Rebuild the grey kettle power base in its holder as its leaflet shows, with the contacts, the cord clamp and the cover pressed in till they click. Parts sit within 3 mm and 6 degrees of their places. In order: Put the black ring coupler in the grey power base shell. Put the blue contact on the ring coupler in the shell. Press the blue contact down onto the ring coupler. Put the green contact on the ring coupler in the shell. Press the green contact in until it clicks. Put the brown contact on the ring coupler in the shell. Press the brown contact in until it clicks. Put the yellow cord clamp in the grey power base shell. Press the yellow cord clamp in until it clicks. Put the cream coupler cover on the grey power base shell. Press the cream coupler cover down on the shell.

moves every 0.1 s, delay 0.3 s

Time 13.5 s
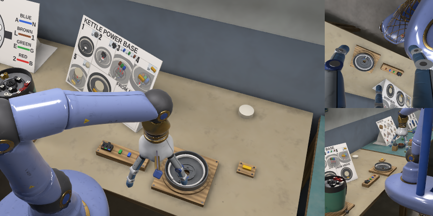C548 R495719389499600500412500547142t500418647i571541647m429541647e427630354

hold
R502501502500502500500t500506500i495497500m505497500
R504504506500506500500t500512500i490494500m510494500
R506506509500509500500t500511500i490494500m510494500
R506506510500509500500t500509499i491495499m509495499
R507506510500510500500t500506500i491495500m509495500
R507506510500511500500t500505500i490495500m510495500
R508507511501511500500t500506500i490494500m510494500
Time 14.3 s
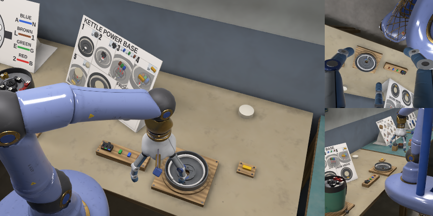C548 R497721392499600500418499557121t500431647i559534647m441534647e430629359

R508508512501511499500t500507500i490494500m510494500
R508508513500512499500t500508500i490494500m510494500
R509509513500513500500t500508500i490494500m510494500
R509511513500514500500t500508500i496498500m504498500
R509512514500515500500t500508500i496498500m504498500
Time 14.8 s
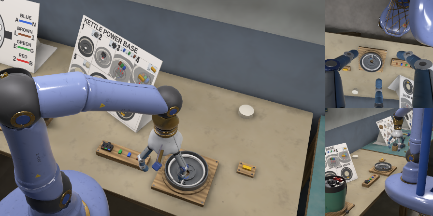C548 R502725399500600500432500574091t500442647i544525647m456526647e434628369

R509513514501515500500t500508500
R509515513501516499500t500504500
R509516512500516499500t500505500
R508516513500516500500i495497499m505497499
R508517512501516500500t500510498i487492497m513492497
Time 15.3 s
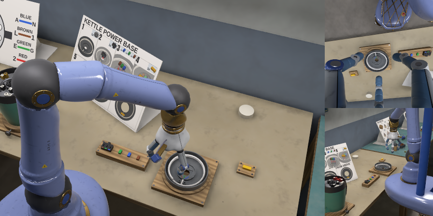C548 R507731406499600500453499588074t500453647i538522647m462522647e440629379

R508518511501516499500t500503499i497498499m503498499
R507518510500516499500t500499500i505503501m495503501
R507517510500515500500
R506517509501514500500i505503501m495503501
R506516509501513500500
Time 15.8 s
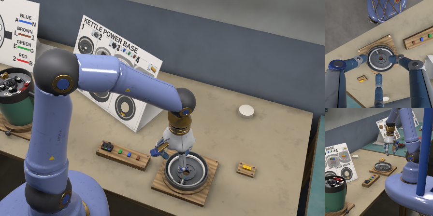C548 R512742413500600500486500599061t500459646i532519646m468519646e448634393

R505515508500513500500
R505515508500513499500
R505514507500512499500
R504513506500511500500
R504512506501510500500
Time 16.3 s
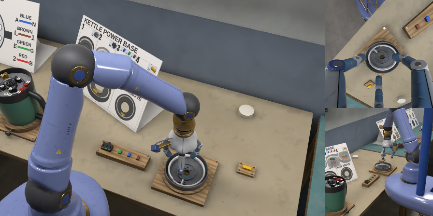C548 R516751418500600500513500599069t500458646i537521647m463521647e453639403

R504511505501509500500
R504511505500509500500
R504511506500509499500
R502507504500507499500e501506509
R501502501e500503505
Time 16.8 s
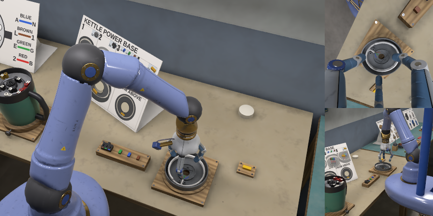C548 R518758421499600500532500595069t500458646i537521647m463521647e457643409

Re500501501
hold
hold
R494499502
R486497504
R481495505
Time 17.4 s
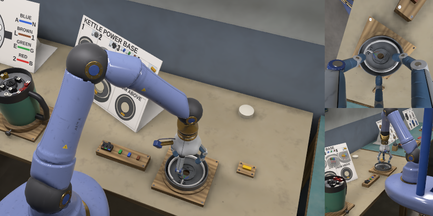C548 R519760422500600500538500592069t500458646i537521647m463521647e457645411

R479495506
R477496507
R474496508
R471497510
R469498511500500501500
